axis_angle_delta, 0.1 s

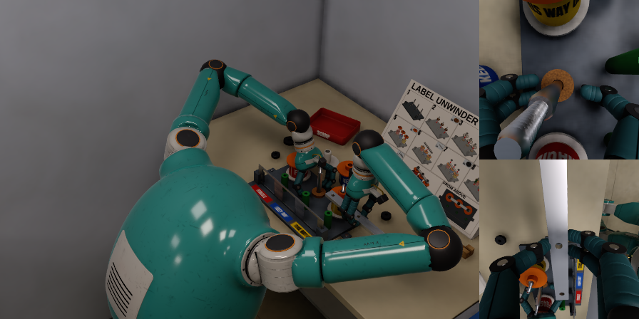R 388 -133 1001, 1 0 -100, -100 -5 -1, 17, tips 0 -18 144, 12 16 146, -12 16 145. L 451 113 869, 9 -39 -92, -100 1 -10, 48, tips 0 34 129, 12 -31 131, -12 -32 131. Base. Camera -437 -959 2104, 39 68 -63, 86 -51 -2

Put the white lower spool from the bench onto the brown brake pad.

right position: 0.0 0.0 0.1; gripper: 0.2; thumb: 0.0 3.5 -2.1; index: 0.0 -2.9 -1.4; middle: 0.0 -2.8 -1.4
left position: 0.1 0.0 4.0; rotation: -0.22 -0.97 -0.08 0.1; gripper: 4.8; thumb: 0.0 -0.1 0.0; index: 0.0 0.0 0.0; middle: 0.0 0.0 0.0
base: 0.0 0.0 0.0
